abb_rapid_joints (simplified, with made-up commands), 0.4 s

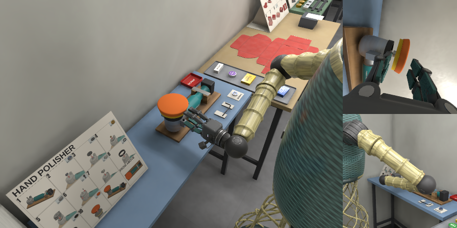R joints 44 43 81 131 -51 102 6, 569 -106 156, 99 -14 0, 0 0 100, 50. Torso joints 805. Base. Camera 162 527 929, 44 -55 -71, -80 -59 -4
MoveAbsJ [44.4,42.7,80.5,130.5,-50.8,101.9,6.3], v10, fine, tool0;
g_MoveTo 50.0;
Set_torso [805.2];
Set_base [0.0,0.0,0.0];

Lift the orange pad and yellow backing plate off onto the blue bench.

MoveAbsJ [45.7,43.1,81.2,129.3,-49.0,100.3,7.2], v50, fine, tool0;
